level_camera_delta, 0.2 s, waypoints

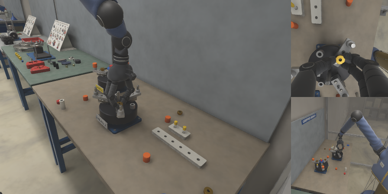R -93 403 678, -4 100 -4, -75 -6 -66, 16, tips 0 -21 176, 15 20 177, -15 15 177. Base. Camera 540, 2 48 88, 100 -5 0

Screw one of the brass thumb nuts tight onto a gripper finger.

R501500498500539500485t500519492i500488496m500488495
